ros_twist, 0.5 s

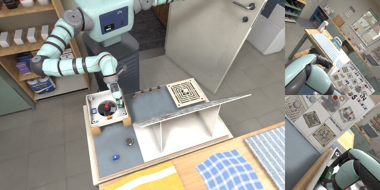R 543 -239 953, 1 0 -100, 95 -30 1, 17, tips 12 18 104, 13 60 105, 5 37 53. L 469 415 1278, 31 -95 -10, -86 -32 40, 81, tips 13 10 103, 18 -89 104, 3 -89 105. Base. Camera 984 -410 1630, -49 34 -80, 58 82 -1

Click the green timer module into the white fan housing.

right_twist: {linear: {x: -0.001, y: -0.001, z: 0.004}, angular: {x: 0.00, y: 0.00, z: 0.00}}
right_gripper: {position: 0.023}
right_thumb: {thumb_x: -0.002, thumb_y: -0.037, thumb_z: 0.008}
right_index: {index_x: -0.004, index_y: 0.039, index_z: 0.008}
right_middle: {middle_x: 0.000, middle_y: 0.002, middle_z: -0.002}
left_twist: {linear: {x: -0.001, y: 0.000, z: 0.000}, angular: {x: 0.00, y: 0.00, z: 0.00}}
left_gripper: {position: 0.081}
left_thumb: {thumb_x: 0.000, thumb_y: 0.000, thumb_z: 0.000}
left_index: {index_x: 0.000, index_y: 0.000, index_z: 0.000}
left_middle: {middle_x: 0.000, middle_y: 0.000, middle_z: 0.000}
cmd_vel: {linear: {x: 0.000, y: 0.000}, angular: {z: 0.000}}
